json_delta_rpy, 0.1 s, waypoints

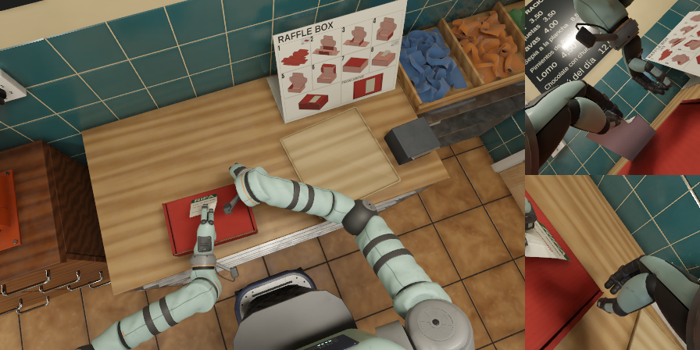R 503 2 128, -14 -2 -99, 98 13 -14, 17, tips 13 24 105, 17 54 105, 4 54 105. L 448 108 153, 77 -19 -61, -57 22 -79, 0, tips 10 -39 102, 17 -43 104, 4 -53 106. Base. Camera 251 31 1010, 28 -10 -95, -33 -94 1

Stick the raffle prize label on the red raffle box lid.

{"right": {"position": {"x": -0.2, "y": -0.2, "z": 0.0}, "rotation": {"roll": -0.1, "pitch": -0.1, "yaw": 0.0}, "thumb": {"thumb_x": 0.1, "thumb_y": 0.3, "thumb_z": -0.7}, "index": {"index_x": 0.0, "index_y": 0.2, "index_z": 0.1}, "middle": {"middle_x": 0.0, "middle_y": 0.2, "middle_z": 0.1}}, "left": {"position": {"x": -16.5, "y": 1.1, "z": -27.2}, "rotation": {"roll": 0.1, "pitch": 0.2, "yaw": 0.4}, "grip": 0.01, "thumb": {"thumb_x": 4.1, "thumb_y": -5.7, "thumb_z": -1.9}, "index": {"index_x": -0.6, "index_y": 5.7, "index_z": -2.6}, "middle": {"middle_x": 0.0, "middle_y": 0.3, "middle_z": -0.1}}, "base": {"forward": 0.0, "left": -0.1, "turn_left": 0.0}}
